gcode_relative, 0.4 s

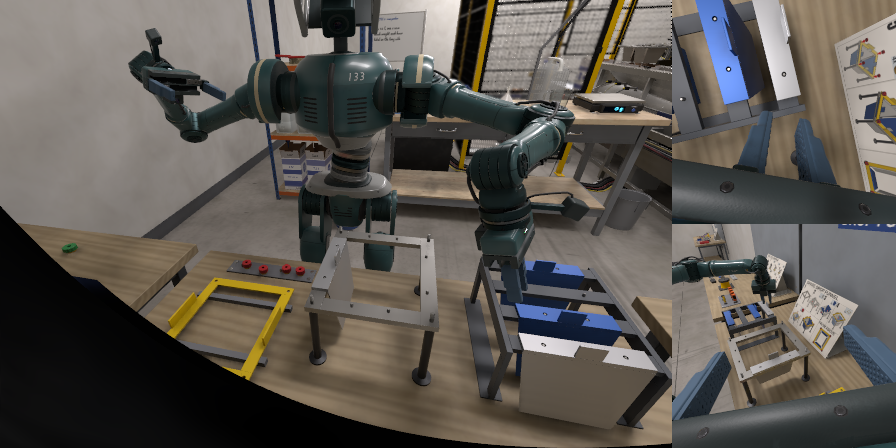R 344 -249 521, 39 89 -23, 92 -36 15, 110. L 527 409 251, 14 32 -94, 90 -43 -1, 24. Base. Camera 963 224 613, -83 -23 -52, -25 97 -4

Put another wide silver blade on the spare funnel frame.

T2 G91 G1 X22.6 Y76.1 Z-2.8 A0.5 B-0.6 C15.6 S23.7
